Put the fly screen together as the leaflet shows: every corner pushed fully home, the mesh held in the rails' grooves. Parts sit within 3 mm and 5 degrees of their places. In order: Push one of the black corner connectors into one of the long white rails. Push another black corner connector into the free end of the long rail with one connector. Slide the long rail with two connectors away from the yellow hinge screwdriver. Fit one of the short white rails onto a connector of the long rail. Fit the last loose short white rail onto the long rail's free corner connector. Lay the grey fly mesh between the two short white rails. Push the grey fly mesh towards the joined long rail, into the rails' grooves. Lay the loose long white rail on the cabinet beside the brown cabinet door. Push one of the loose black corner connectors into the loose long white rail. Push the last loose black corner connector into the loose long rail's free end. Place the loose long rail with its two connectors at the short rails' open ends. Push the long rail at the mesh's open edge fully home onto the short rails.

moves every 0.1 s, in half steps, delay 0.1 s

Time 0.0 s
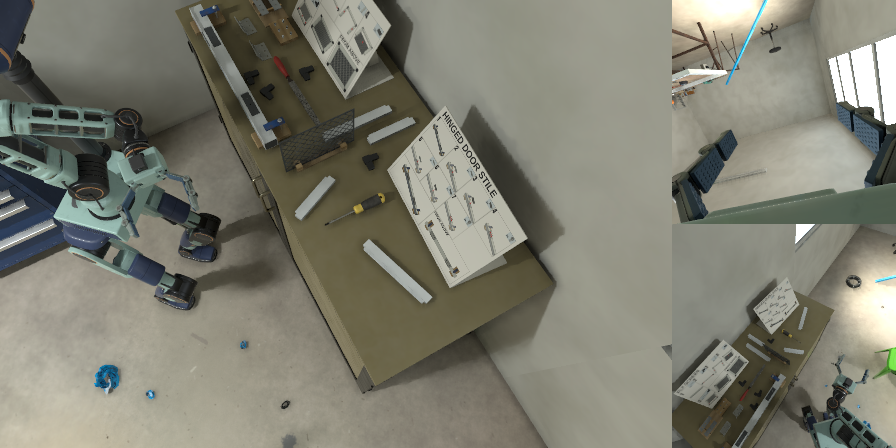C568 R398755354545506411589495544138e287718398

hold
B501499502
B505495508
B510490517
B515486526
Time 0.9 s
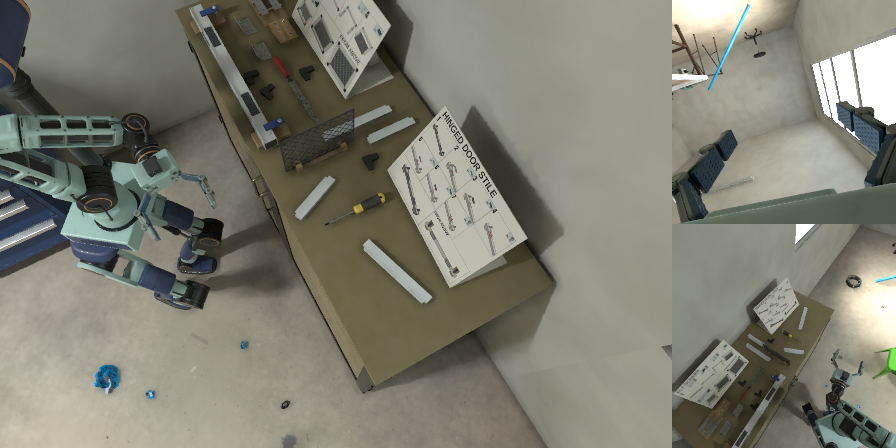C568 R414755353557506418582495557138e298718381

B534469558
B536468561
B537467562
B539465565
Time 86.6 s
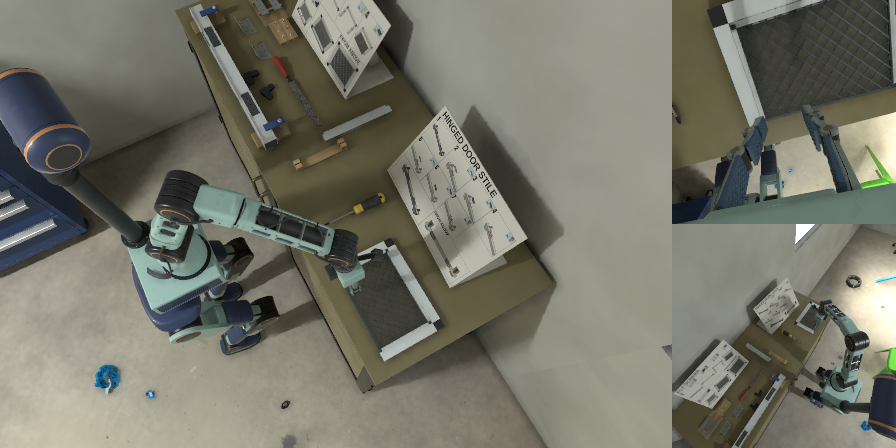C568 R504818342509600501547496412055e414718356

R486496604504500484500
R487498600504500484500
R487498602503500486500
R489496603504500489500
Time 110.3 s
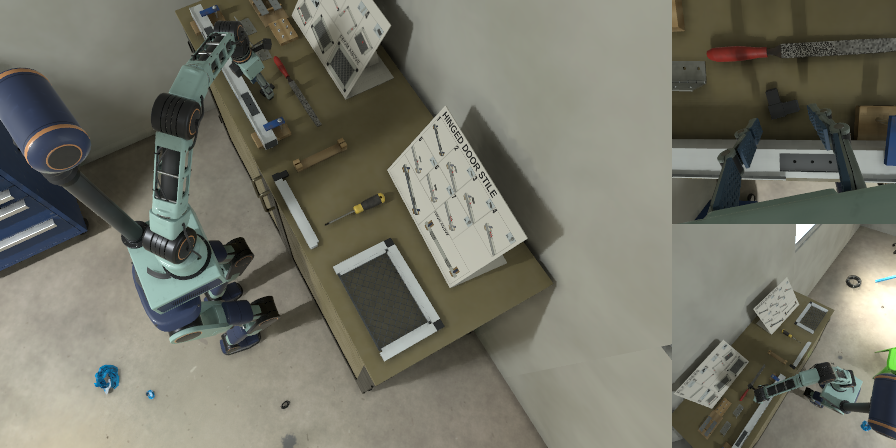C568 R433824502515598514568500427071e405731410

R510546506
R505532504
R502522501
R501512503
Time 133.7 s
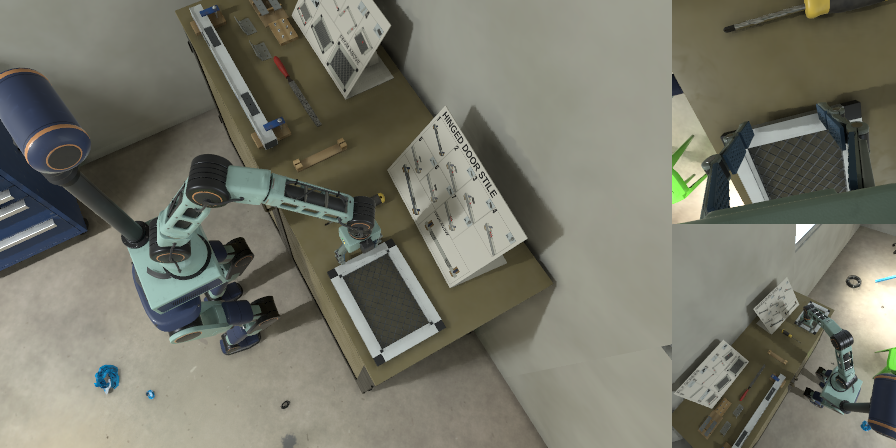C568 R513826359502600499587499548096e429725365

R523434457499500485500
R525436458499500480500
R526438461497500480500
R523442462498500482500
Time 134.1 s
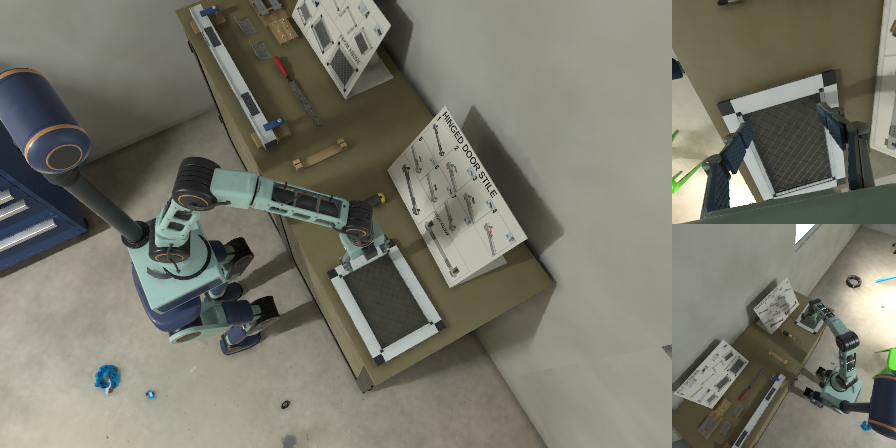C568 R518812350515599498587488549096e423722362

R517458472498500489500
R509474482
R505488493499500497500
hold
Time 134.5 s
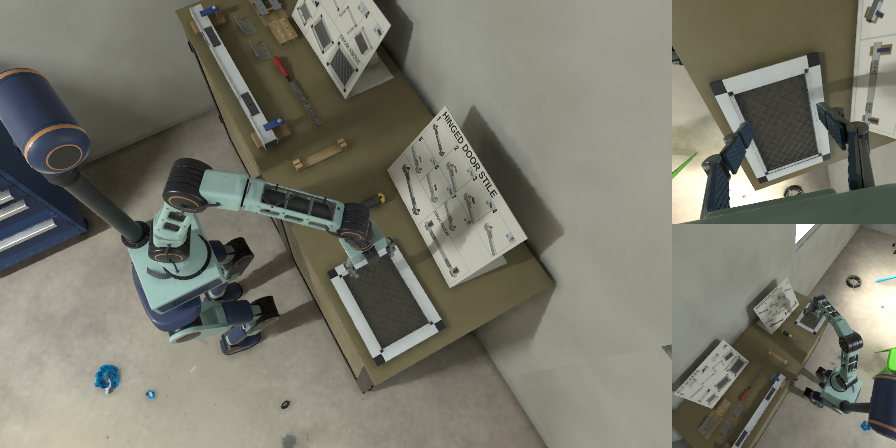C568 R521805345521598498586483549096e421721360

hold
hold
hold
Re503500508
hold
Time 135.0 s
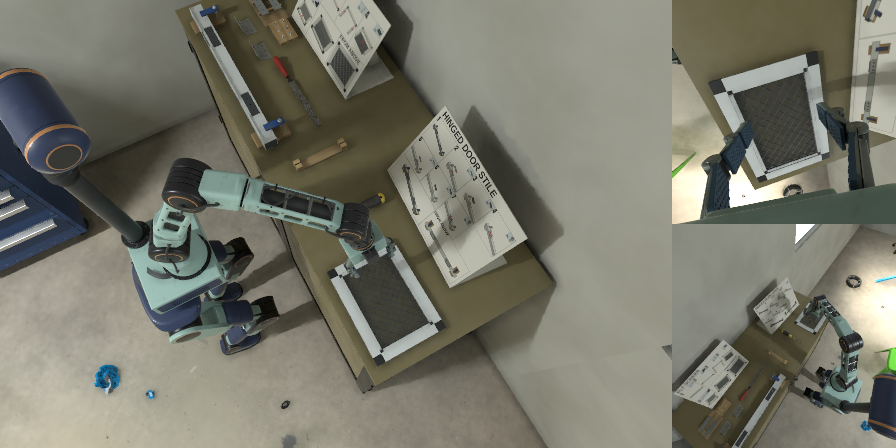C568 R521805345521598497586483549096e421721361

Re503502514
R492498503500500500540
R480494518501500498540
R463488531501500496540
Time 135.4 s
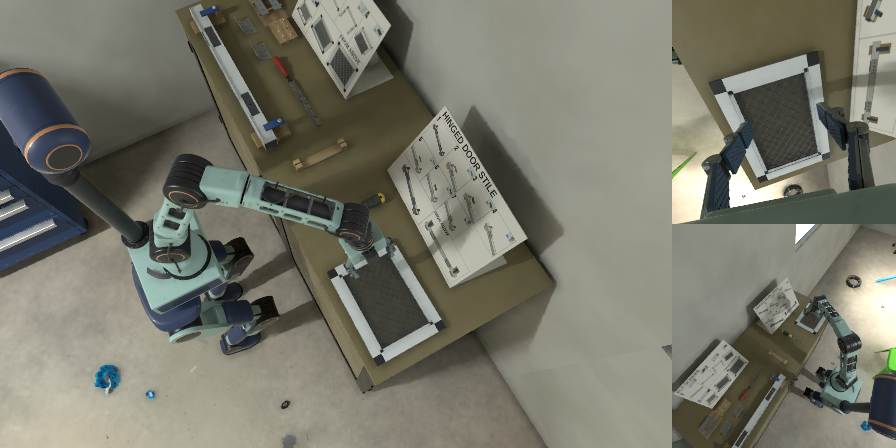C568 R519805346521598498586483549102e418720363

R444486545502500494500
R436484555505500493500
R433482558505498493500
R434482556504498495500
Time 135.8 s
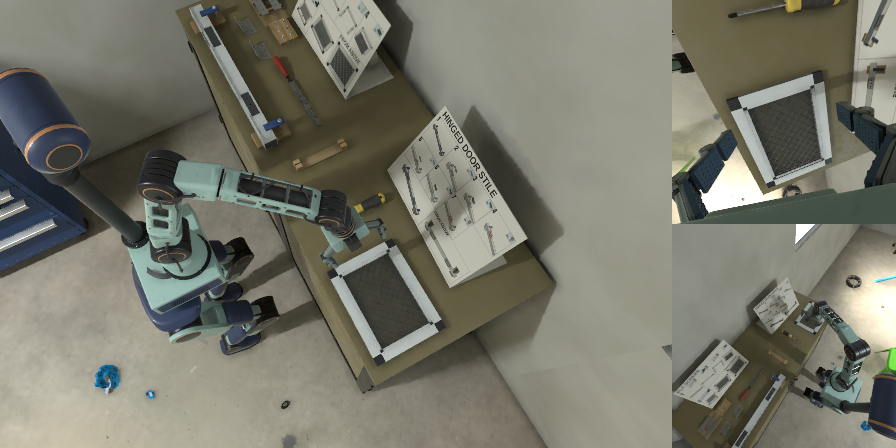C568 R508802356526597500585477548138e401714362

R434482556505500498500
R435484552505500498500
R438484551505500498500
R449486543503500499500
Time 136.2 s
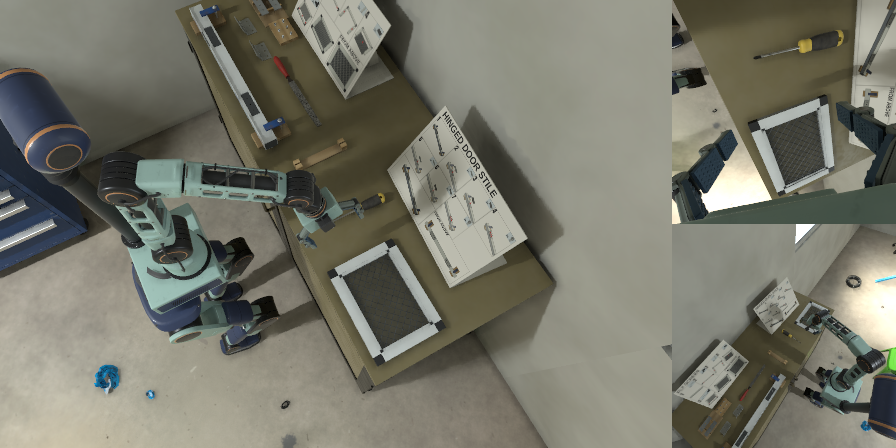C568 R493798368530595503583472548138e385713358

R464492531
R481496516502498501500
hold
hold
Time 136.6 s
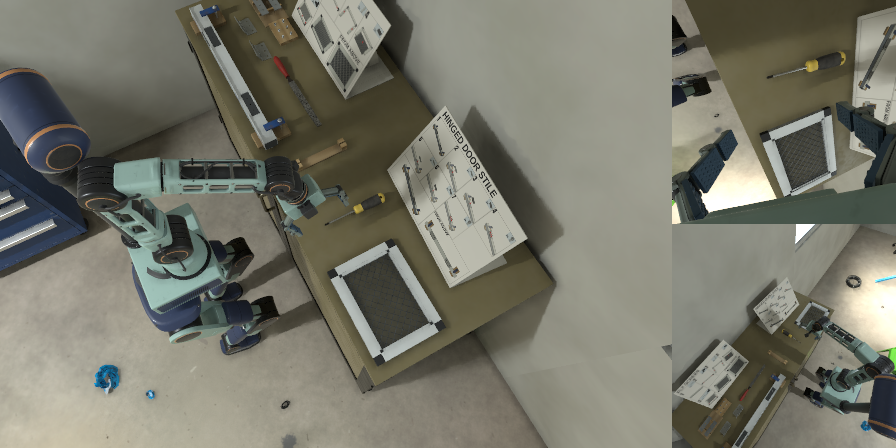C568 R486796374531595504583471548138e379713357

hold
hold
hold
hold
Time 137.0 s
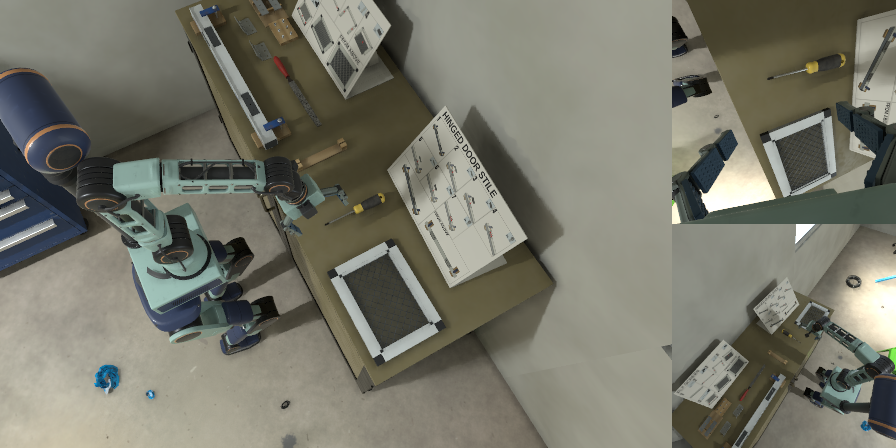C568 R486796374531595504583471548138e380713357

hold
hold
hold
hold
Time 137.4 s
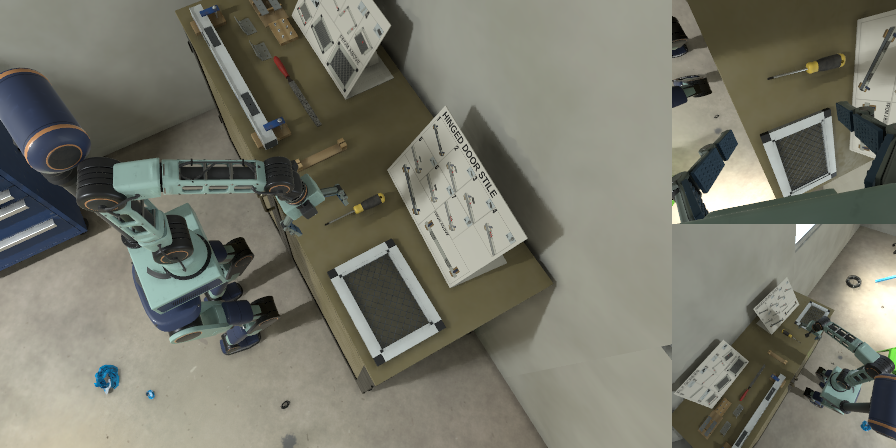C568 R486796374530595504583471548138e380713357

hold
hold
hold
hold
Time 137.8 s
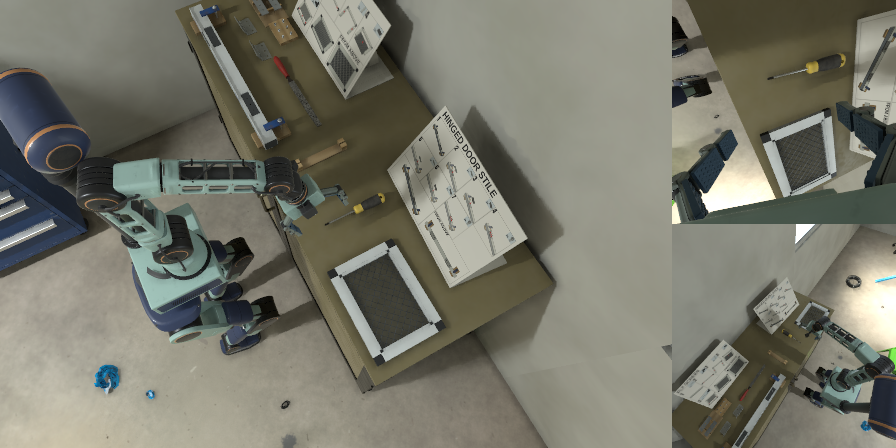C568 R486796374530595504583471548138e380713357

done
